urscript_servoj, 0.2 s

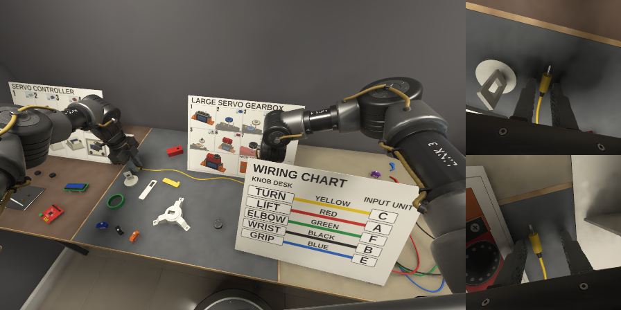R joints 90 18 -116 95 -64 -2 90, 511 -154 15, 0 0 -100, -97 25 0, 47. L joints 88 24 -125 45 -59 31 15, 648 355 19, -4 -14 -99, 97 -24 0, 21. Torso joints 754. Base. Camera 129 -6 629, 67 -5 -74, -7 -100 0
servoj([1.5679, 0.3141, -2.0304, 1.6517, -1.1108, -0.0339, 1.5789]) # right
rq_move(147) # right
servoj([1.5323, 0.4162, -2.1902, 0.7892, -1.0270, 0.5426, 0.2602]) # left
rq_move(207) # left
set_torso([0.754])
set_base([0.000, 0.000, 0.0000])

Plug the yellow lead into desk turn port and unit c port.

servoj([1.5601, 0.3132, -2.0324, 1.6449, -1.1061, -0.0392, 1.5732]) # right
servoj([1.5216, 0.4126, -2.1897, 0.7812, -1.0182, 0.5393, 0.2602]) # left
set_base([0.000, 0.000, 0.0002])
